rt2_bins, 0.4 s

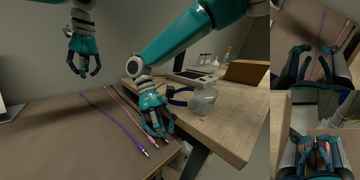R 360 -82 20, -54 -32 -78, 11 89 -44, 31, tips 0 -23 123, 23 0 123, 0 22 123, -22 0 123. L 499 184 168, 16 28 -95, 95 22 23, 32, tips 0 23 123, 22 0 123, 0 -23 123, -23 0 123. Base. Head 0 25. Camera 169 0 251, 91 0 -42, 0 -100 0

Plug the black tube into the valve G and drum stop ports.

0 128 128 127 128 128 128 203 128 131 129 124 128 128 128 124 128 132 128 129 128 128 128 128 128 128 190 128 128 128 128 128 128 128 128 128 128 128 128 128 128 128 128 128
